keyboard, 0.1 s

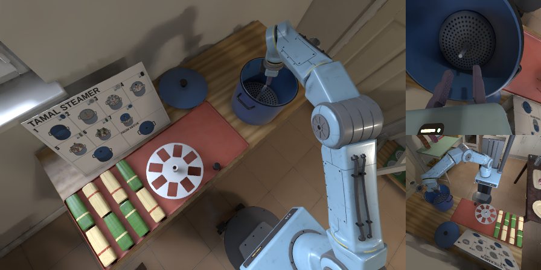R 310 603 477, 20 98 -5, -24 0 -97, 39. Base. Camera 1655, 8 93 37, 100 -8 0

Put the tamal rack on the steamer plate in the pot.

> a13 r4 s13
